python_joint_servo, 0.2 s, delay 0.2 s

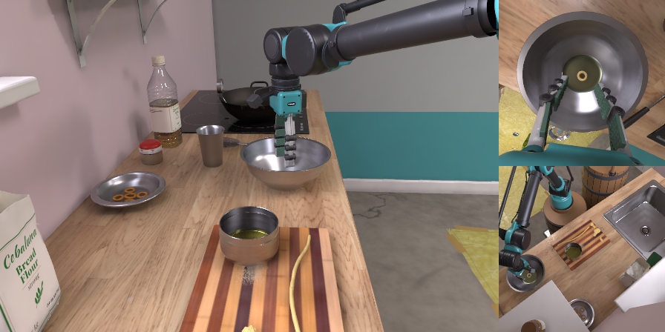R joints -38 25 104 0 90 108, 740 376 77, -1 0 -100, 94 34 -1, 55. Camera -89 367 439, 90 10 -43, 10 -99 -3
arm.servo_j([-0.665, 0.444, 1.822, 0.002, 1.576, 1.887])
arm.gripper.move(0.055)

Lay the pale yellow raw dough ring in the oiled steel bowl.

arm.servo_j([-0.668, 0.375, 1.646, 0.004, 1.571, 1.891])
arm.gripper.move(0.108)
